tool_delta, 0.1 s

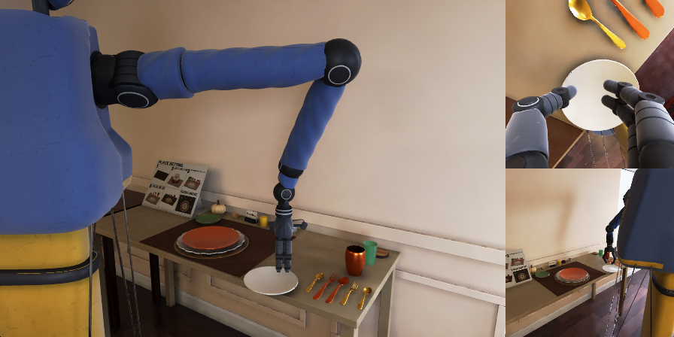R 108 607 1198, -1 100 -5, -7 -5 -100, 45, tips 0 -34 176, 15 33 178, -15 33 178. Base. Camera 676, 0 21 98, 100 0 0

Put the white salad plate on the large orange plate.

R489538499520499501501t500499500m500500500 B500500501
